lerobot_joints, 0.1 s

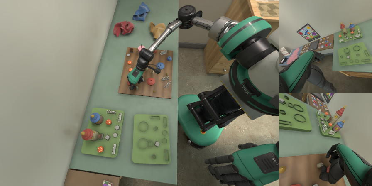R joints 62 74 -59 103 -106 49 -173, 552 -321 56, 0 0 -100, 93 36 0, 14, tips 17 26 107, 17 68 108, 6 43 75, -10 40 66, -21 39 60. L joints 100 47 -45 123 75 -115 62, 438 152 361, 0 0 -100, -100 0 0, 96, tips 15 12 123, 21 -106 124, 4 -106 125, -13 -107 122, -28 -104 102. Torso joints 186. Base. Camera 655 30 797, -12 -37 -92, -92 39 -3
{"right_j1.pos": 61.5, "right_j2.pos": 74.1, "right_j3.pos": -58.6, "right_j4.pos": 103.5, "right_j5.pos": -105.8, "right_j6.pos": 48.7, "right_j7.pos": -172.6, "right_grip.pos": 15, "right_thumb_x.pos": 16.8, "right_thumb_y.pos": 26.0, "right_thumb_z.pos": 106.7, "right_index_x.pos": 17.4, "right_index_y.pos": 67.7, "right_index_z.pos": 107.6, "right_middle_x.pos": 6.2, "right_middle_y.pos": 43.2, "right_middle_z.pos": 74.6, "right_ring_x.pos": -9.9, "right_ring_y.pos": 40.4, "right_ring_z.pos": 66.3, "right_little_x.pos": -21.3, "right_little_y.pos": 39.3, "right_little_z.pos": 59.9, "left_j1.pos": 99.6, "left_j2.pos": 47.3, "left_j3.pos": -45.3, "left_j4.pos": 123.1, "left_j5.pos": 75.1, "left_j6.pos": -114.7, "left_j7.pos": 62.4, "left_grip.pos": 100, "left_thumb_x.pos": 15.1, "left_thumb_y.pos": 12.0, "left_thumb_z.pos": 123.1, "left_index_x.pos": 21.1, "left_index_y.pos": -105.7, "left_index_z.pos": 124.2, "left_middle_x.pos": 4.0, "left_middle_y.pos": -106.2, "left_middle_z.pos": 125.3, "left_ring_x.pos": -12.5, "left_ring_y.pos": -106.9, "left_ring_z.pos": 121.5, "left_little_x.pos": -28.1, "left_little_y.pos": -104.4, "left_little_z.pos": 102.2, "t1.pos": 186.4, "forward.pos": 0.0, "left.pos": 0.0, "turn_left.pos": 0.0}

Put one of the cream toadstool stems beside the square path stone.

{"right_j1.pos": 65.8, "right_j2.pos": 75.0, "right_j3.pos": -64.2, "right_j4.pos": 103.1, "right_j5.pos": -104.8, "right_j6.pos": 46.8, "right_j7.pos": -172.8, "right_grip.pos": 15, "right_thumb_x.pos": 16.8, "right_thumb_y.pos": 25.5, "right_thumb_z.pos": 106.3, "right_index_x.pos": 17.2, "right_index_y.pos": 67.2, "right_index_z.pos": 107.8, "right_middle_x.pos": 6.2, "right_middle_y.pos": 43.7, "right_middle_z.pos": 74.5, "right_ring_x.pos": -9.9, "right_ring_y.pos": 40.4, "right_ring_z.pos": 66.6, "right_little_x.pos": -21.1, "right_little_y.pos": 39.4, "right_little_z.pos": 60.1, "left_j1.pos": 99.8, "left_j2.pos": 47.2, "left_j3.pos": -45.2, "left_j4.pos": 123.0, "left_j5.pos": 75.2, "left_j6.pos": -114.9, "left_j7.pos": 62.4, "left_grip.pos": 100, "left_thumb_x.pos": 15.1, "left_thumb_y.pos": 12.0, "left_thumb_z.pos": 123.1, "left_index_x.pos": 21.1, "left_index_y.pos": -105.7, "left_index_z.pos": 124.2, "left_middle_x.pos": 4.0, "left_middle_y.pos": -106.2, "left_middle_z.pos": 125.3, "left_ring_x.pos": -12.5, "left_ring_y.pos": -106.9, "left_ring_z.pos": 121.5, "left_little_x.pos": -28.1, "left_little_y.pos": -104.4, "left_little_z.pos": 102.2, "t1.pos": 185.7, "forward.pos": 0.1, "left.pos": 0.0, "turn_left.pos": 0.0}
